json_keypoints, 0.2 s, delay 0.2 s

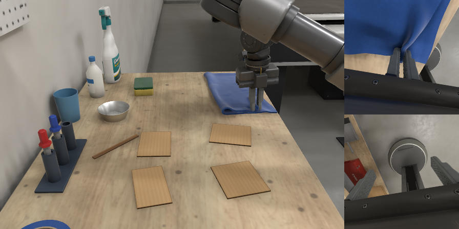R 379 1 183, 0 0 -100, 0 -100 0, 110. L 401 453 20, 0 -7 -100, 7 -99 7, 9. Camera -437 686 445, 88 2 -47, 1 -100 -2
{"right": {"points": [379.4, 0.6, 303.1, 379.3, 65.6, 183.1, 379.5, -64.4, 183.1]}, "left": {"points": [401.0, 462.2, 139.8, 401.8, 439.1, 21.2, 399.9, 467.6, 19.1]}}

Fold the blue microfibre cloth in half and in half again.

{"right": {"points": [379.5, 0.3, 303.0, 379.5, 65.3, 183.1, 379.6, -64.7, 183.0]}, "left": {"points": [401.2, 465.1, 139.7, 402.0, 442.7, 21.0, 400.1, 470.0, 19.1]}}
